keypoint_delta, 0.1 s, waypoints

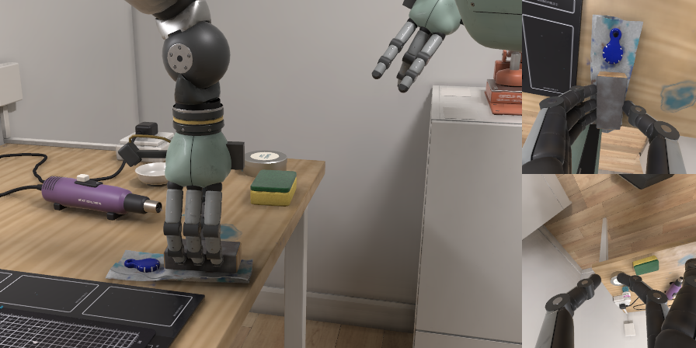R 243 170 1053, -32 93 19, -50 1 -87, 23, tips 0 -21 145, 23 102 129, 0 19 147, -23 103 129. L -75 325 727, 0 100 0, 13 0 99, 35, tips 0 28 145, 23 -25 146, 0 -25 146, -23 -24 147. Camera 366, 0 31 95, 100 1 0

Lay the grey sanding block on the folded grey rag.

R500500500498500496502500504t500500500i500500500m500500500r500500500 L500503499498500487501501516t500487496i500506498m500505499r500507498
